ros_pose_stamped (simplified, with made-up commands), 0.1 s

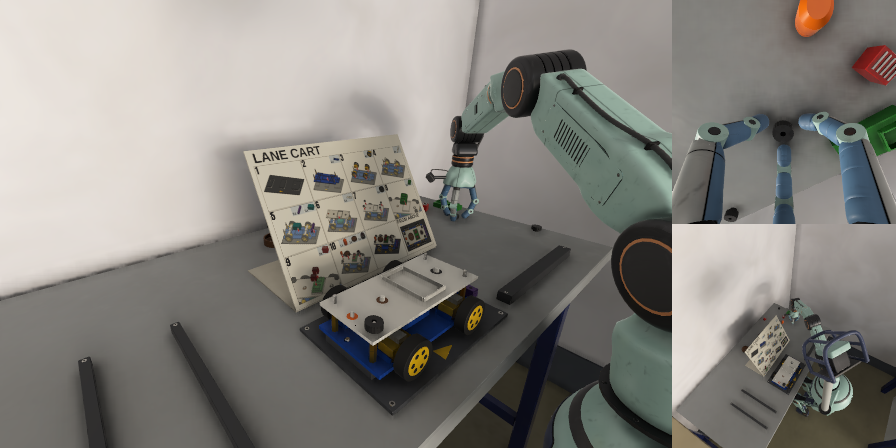R 478 -407 17, 0 0 -100, 36 -93 0, 40, tips 0 -28 146, 24 14 147, -24 14 146. Base. Camera -20 488 360, 71 -60 -37, -64 -77 0
pose: {position: {x: 0.4777, y: -0.4069, z: 0.0169}, orientation: {x: -0.983, y: -0.183, z: 0.001, w: 0.002}}
gripper: {position: 0.0401}
thumb: {thumb_x: 0.0000, thumb_y: -0.0281, thumb_z: 0.1464}
index: {index_x: 0.0243, index_y: 0.0140, index_z: 0.1466}
middle: {middle_x: -0.0241, middle_y: 0.0141, middle_z: 0.1464}
base: {forward: 0.0000, left: 0.0000, turn_left: 0.000}

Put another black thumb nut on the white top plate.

pose: {position: {x: 0.4776, y: -0.4069, z: 0.0171}, orientation: {x: -0.983, y: -0.182, z: 0.001, w: 0.002}}
gripper: {position: 0.0316}
thumb: {thumb_x: 0.0000, thumb_y: -0.0231, thumb_z: 0.1464}
index: {index_x: 0.0203, index_y: 0.0120, index_z: 0.1466}
middle: {middle_x: -0.0201, middle_y: 0.0121, middle_z: 0.1464}
